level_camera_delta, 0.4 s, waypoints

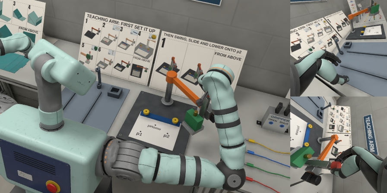R 270 635 682, 44 88 18, -37 0 93, 18, tips 12 23 104, 18 54 105, 3 54 105. L -369 806 943, 23 91 -36, -85 0 -53, 44, tips 13 -11 104, 18 -68 106, 3 -68 105. Base. Camera 1753, 4 70 71, 100 -6 0

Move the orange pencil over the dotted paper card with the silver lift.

R444500487499526501485t504525490i499482493m501491496 L500500500500500500501t500500500i500500500m500499500 B500500500
